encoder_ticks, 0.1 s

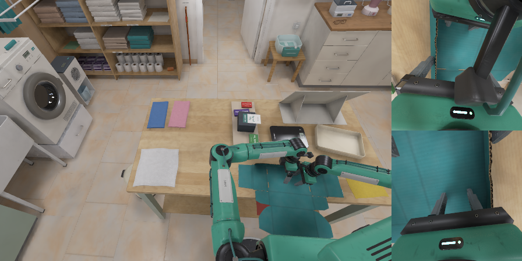R joints 79 48 -103 112 81 -60 -23, 509 -162 897, 1 26 -97, 100 -5 0, 50. L joints 81 7 -93 86 91 -87 -15, 519 -76 963, -17 1 -99, -98 6 17, 110. Torso joints 706. Base. Camera 53 326 1988, 58 8 -81, 7 -100 -5
2948,2592,880,3319,2969,1370,1789,50,2974,2131,984,3025,3087,1056,1881,110,706,0,0,2048

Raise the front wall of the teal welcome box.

2939,2588,874,3310,2962,1377,1788,50,2974,2125,987,3005,3091,1051,1866,110,705,0,0,2048
